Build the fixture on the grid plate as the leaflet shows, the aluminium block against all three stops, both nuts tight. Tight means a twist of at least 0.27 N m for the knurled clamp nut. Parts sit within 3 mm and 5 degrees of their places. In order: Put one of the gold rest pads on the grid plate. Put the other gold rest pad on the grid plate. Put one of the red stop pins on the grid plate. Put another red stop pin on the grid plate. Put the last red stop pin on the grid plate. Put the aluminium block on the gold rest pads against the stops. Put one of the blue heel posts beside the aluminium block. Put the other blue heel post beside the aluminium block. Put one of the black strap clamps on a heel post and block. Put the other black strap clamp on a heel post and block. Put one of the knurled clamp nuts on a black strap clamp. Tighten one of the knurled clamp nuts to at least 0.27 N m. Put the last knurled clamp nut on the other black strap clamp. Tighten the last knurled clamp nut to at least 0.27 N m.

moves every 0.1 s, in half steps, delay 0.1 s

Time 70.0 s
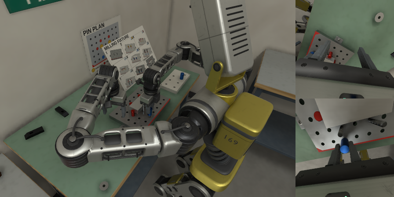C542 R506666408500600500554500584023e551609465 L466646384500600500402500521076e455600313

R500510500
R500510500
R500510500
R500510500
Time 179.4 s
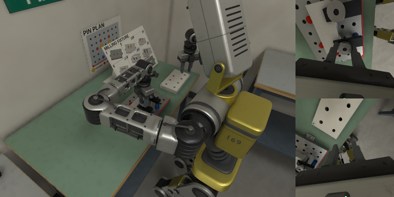C542 R560646471500600500596500527036e630606481 L498658414500600500545500411035e461604352

L500500500500616500500
L500500500500618500500e500502500
L500500500500620500500
L500500500500618500500
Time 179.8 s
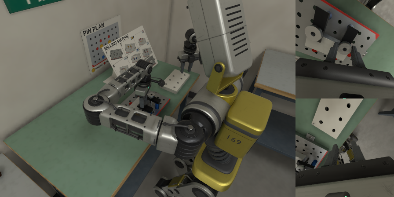C542 R560646471500600500596500527036e630605481 L498658414500600500449500414035e461605352

L500500500500618500500
L500500500500618500500e500496498
L500500500500618500500
L500500500500618500500
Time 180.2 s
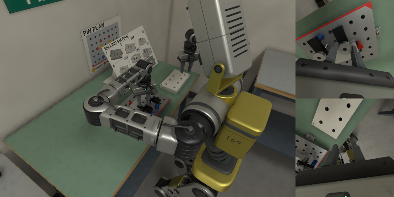C542 R560647471500600500596500527036e630606481 L498658414500600500403500475035e461605352

L500500500500620500500
L500500500500620500500
L500500500500618500500e500498500
L500500500500618500500
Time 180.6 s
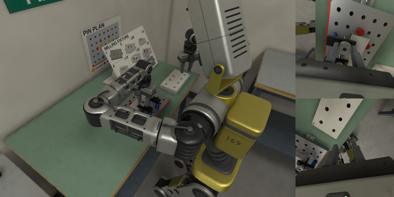C542 R560646471500600500596500527036e629606481 L498658414500600500427500569035e461607352

L500500500500618500500
L500500500500618500500
L500500500500618500500e500500500
L500500500500618500500
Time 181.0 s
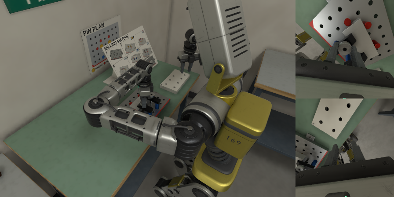C542 R560646471500600500596500527036e630606481 L498658414500600500508500600035e461607352

L500500500500618500500
L500500500500618500500
L500500500500620500500e500500500
L500500500500620500500
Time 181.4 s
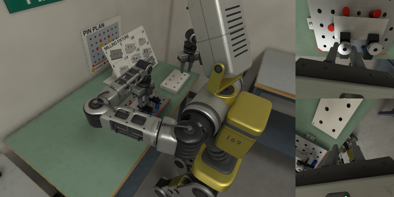C542 R560646471500600500596500527036e630606481 L498659414500600500576500565035e461608352

L500500500500618500500
L500500500500618500500
L500500500500610500514e498498500
L500500500500568500511
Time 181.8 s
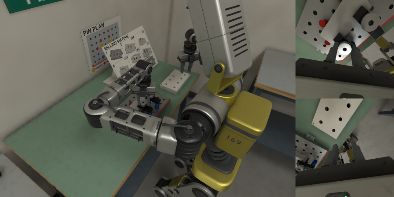C542 R560646471500600500596500527036e630606481 L498659414500600500598500482040e461609352

L500500500500516500500
L500500500500454500500
L500500500500406500500
L500500502500386500500e500492498
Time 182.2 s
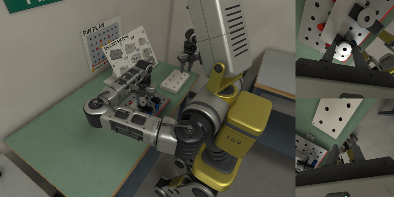C542 R560646471500600500596500527036e630606481 L498659414500600500599500487046e461608352

L500500502500382500500
L500500500500382500500
L500500498500382500500
L498500500500380500500
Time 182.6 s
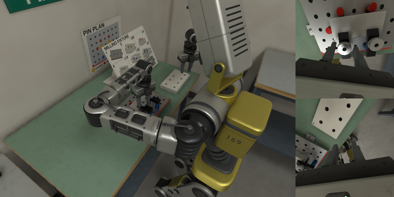C542 R560646471500600500596500527036e630606481 L498659414500600500572500569046e461608352

L500500500500380500500e500498500
L500500500500382500500
Re500500498 L500500500500382500500e500492500
L500502500500382500500
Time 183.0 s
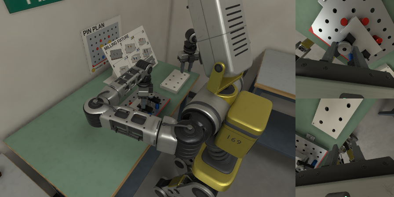C542 R560646471500600500596500527036e630605481 L498659414500600500491500600046e461608352

L500500500500382500500
L500498500500382500500
L500500500500382500500e500494500
L500500500500382498500
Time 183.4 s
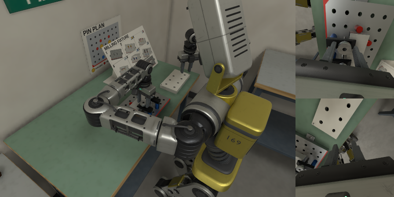C542 R560646471500600500596500527036e630605481 L498659414500600500417499555046e461607352

L500500500500382498500
L500500500500382500500
L500500500500382500500e500490498
L500500500500382500500
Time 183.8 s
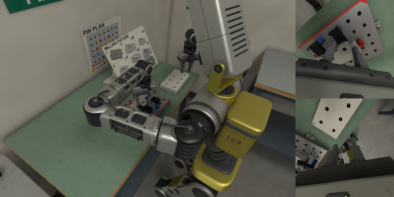C542 R560646471500600500596500527036e630605481 L498659414500600500405500469046e461607352

L500500500500380500500
L500498500500380500500
L500500500500382500500
L500500500500382500500
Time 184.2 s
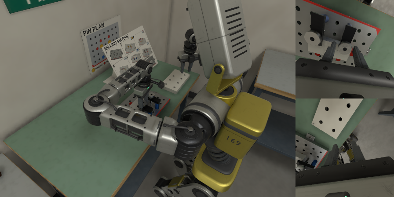C542 R560646471500600500596500527036e630606481 L498659414500600500476500403046e461605352

L500500500500382500500e500492500
L502500500500382500500
L502500500500390500460
L500502500500432500460
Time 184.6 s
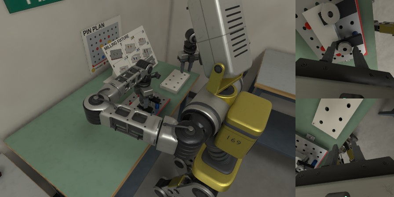C542 R560646471500600500596500527036e630605481 L498659414500600500551500414046e461604352

L500500500500476500463
hold
hold
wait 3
L500500500500550500500
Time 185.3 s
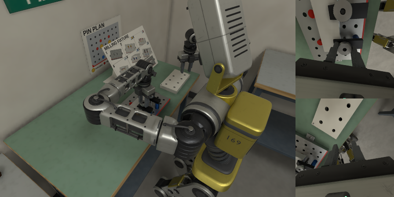C542 R560646471500600500596500527036e630605481 L498659414500600500567500426035e461604352

L500500500500600500500e500502500
L498500500500618500500
L498500500500618500500
L498500500500618500500e500502500
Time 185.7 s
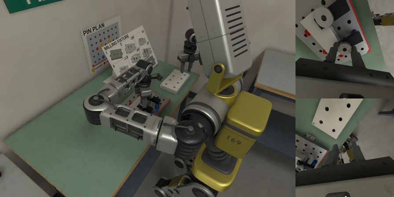C542 R560646471500600500596500527036e630605481 L498659414500600500514500401035e461605352

L498500500500618500500
L498500500500618500500
L498500502500618500500e500502500
Re498506502 L500500502500618500500
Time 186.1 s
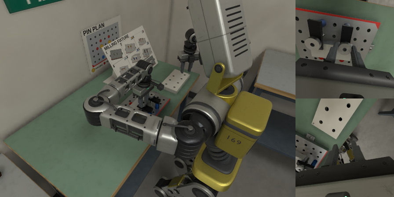C542 R560646471500600500596500527036e630605481 L498659413500600500424500435035e461606352

L500500502500618500500
L500500502500620500500
L500500502500620500500e500498500
L500500502500618500500
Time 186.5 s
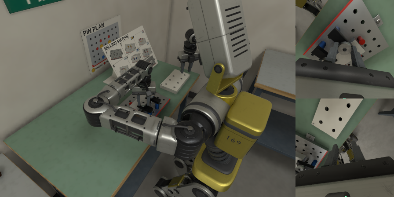C542 R560646471500600500596500527036e630606481 L498659413500600500402500520035e461607352

L500500502500618500500
L500500502500618500500
L500500502500618500500e500498500
L500500502500620500500
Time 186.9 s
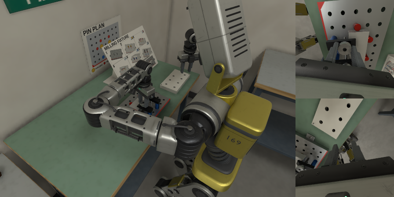C542 R560646471500600500596500527036e630606481 L498659414500600500444500583035e460607352

L500500502500620500500
L500500502500618500500
L500500500500618500500
L500500500500618500500e502496504
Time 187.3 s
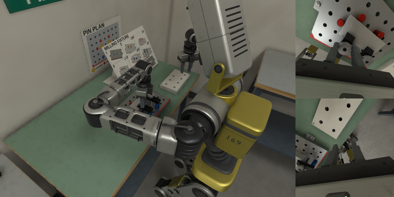C542 R560646471500600500596500527036e630606481 L498659414500600500530500595035e461608352

L500500500500618500500
L500500500500620500500
L500500500500620500500
L500500500500618500500
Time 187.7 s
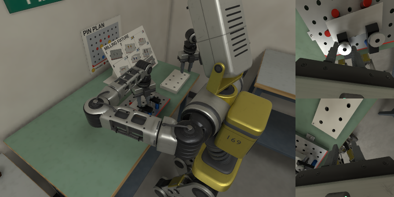C542 R560646471500600500596500527036e630606481 L498659414500600500593500536035e461608352

L500500500500610500514e498498500
L500500500500570500511
hold
hold
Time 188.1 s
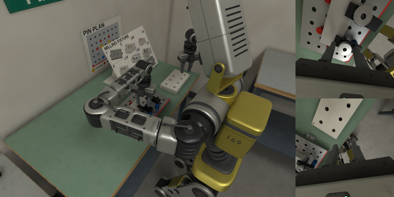C542 R560646471500600500596500527036e630606481 L498659414500600500593500463046e461608352

L500500500500492500500
L500500500500450500500
L500500500500406500500
L500500500500386500500e500496502
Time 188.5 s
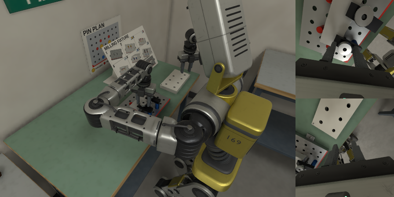C542 R560646471500600500596500527036e630606481 L498659414500600500597500477046e461608352

L500500500500382500500
L500500500500380502500
L500500500500382500500e502494498
L500500500500382500500
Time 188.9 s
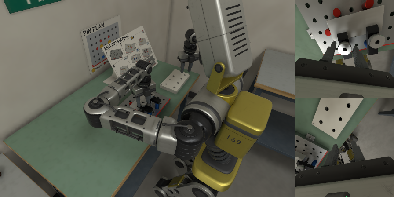C542 R560646471500600500596500527036e630605481 L498659414500600500580500561046e461608352

L500500500500382500500
L500500500500382500500
L500500500500382500500e500494498
L500500500500382500500
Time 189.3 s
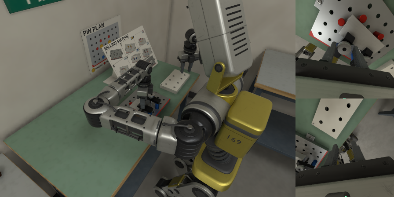C542 R560646471500600500596500527036e630605481 L498659414500600500503500600046e461608352

L500500500500382500500
L500500500500380500500
L500500500500380500500e500498500
L500500500500382500500
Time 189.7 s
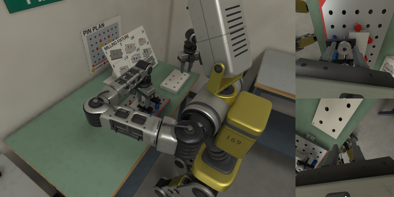C542 R560646471500600500596500527036e630606481 L498659414500600500417500555046e461607352

L500500500500382500500e500496500
L500500500500382498500
L500500500500382498500e500492498
L500500500500382500500
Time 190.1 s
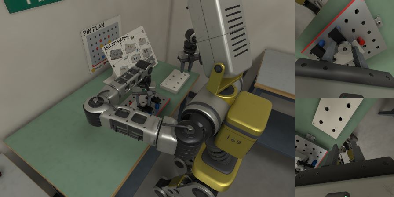C542 R560646471500600500596500527036e630606481 L498659414500600500402500480046e461607352

L500498500500382500500
L500500500500382500500
L500502498500382500500
L500500500500382500500e500494500
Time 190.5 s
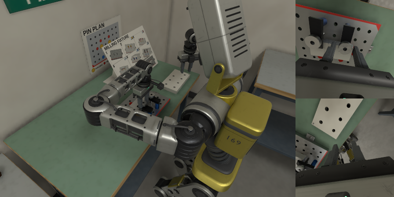C542 R560646471500600500596500527036e630606481 L498659414500600500454500411046e461606352

L500500500500382500500
L500500500500382500500
L500500500500390500460e500496500
L500500500500430500460
